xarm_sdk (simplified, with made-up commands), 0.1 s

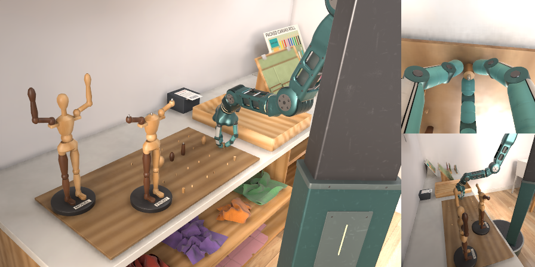R 462 226 30, 0 0 -100, -93 -36 0, 15, tips 0 -16 153, 14 8 153, -13 8 153. Base. Camera -921 451 785, 88 -9 -46, -7 -100 6
arm.set_servo_cartesian([461.7, 225.5, 29.9, -180.0, -0.1, -68.8])
arm.set_gripper_position(88)
arm.move_thumb(0.0, -16.3, 152.6)
arm.move_index(13.9, 8.0, 153.1)
arm.move_middle(-13.5, 7.8, 152.8)
base.move(0.0, 0.0, 0.0)

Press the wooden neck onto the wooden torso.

arm.set_servo_cartesian([461.7, 225.5, 30.1, -179.9, -0.1, -68.8])
arm.set_gripper_position(0)
arm.move_thumb(0.0, -11.3, 152.6)
arm.move_index(8.9, 5.0, 153.1)
arm.move_middle(-8.5, 4.8, 152.8)
base.move(-0.1, 0.0, 0.0)
